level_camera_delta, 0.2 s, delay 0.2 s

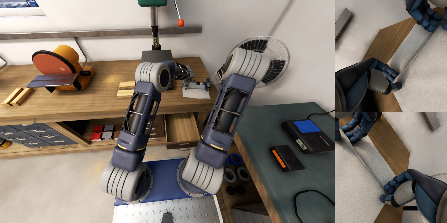R 300 580 669, 0 100 2, -1 -2 100, 13, tips 12 17 104, 18 42 105, 4 43 105, -11 41 102. L 146 580 684, 0 100 2, -20 2 -98, 13, tips 12 -20 104, 18 -46 105, 4 -44 105, -11 -42 103. Camera 1493, 0 80 60, 100 0 0

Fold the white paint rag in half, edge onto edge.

R500507499500500500491t500509499i499497499m500497500r500498499 L499507500500500500491t501496500i500507499m500505500r500504499
